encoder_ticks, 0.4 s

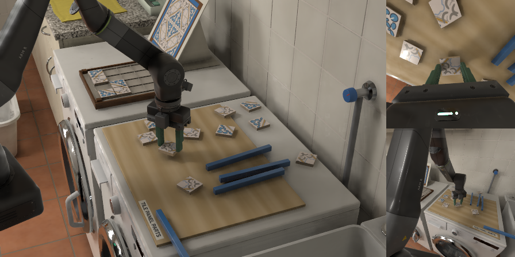R joints 13 45 88 0 46 -37, 533 -173 48, 0 0 -100, 42 -91 0, 48. Torso joints 490. Base. Camera -176 -1273 928, 49 69 -54, 81 -59 -1
2190,2565,3054,2045,2571,1626,48,490,0,0,2048

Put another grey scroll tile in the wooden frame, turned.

2084,2504,3074,2050,2612,1799,40,490,0,0,2048
